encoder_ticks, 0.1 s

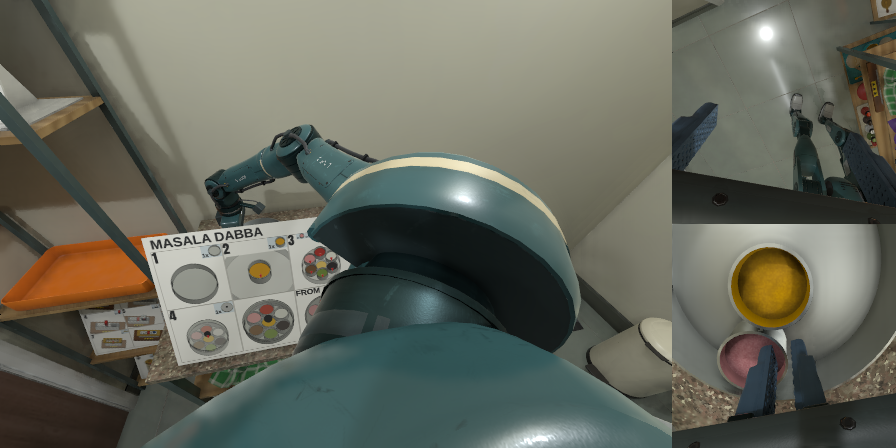R joints 80 43 -116 49 -74 61 -31, 552 -434 889, 1 0 -100, -56 83 -1, 14. L joints -26 133 34 95 128 -87 26, 439 330 1263, 0 0 -100, 0 -100 0, 110. Torso joints 510. Base. Head -66 43. Camera 63 -76 1443, 30 -67 -68, -91 -41 0
2962,2541,733,2609,1210,2738,1698,14,1749,3562,2434,3125,3500,1058,2346,110,510,0,0,2048,1297,2537

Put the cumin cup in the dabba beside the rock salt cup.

2964,2543,733,2612,1209,2739,1700,19,1749,3562,2434,3125,3500,1058,2346,110,510,0,0,2048,1299,2537
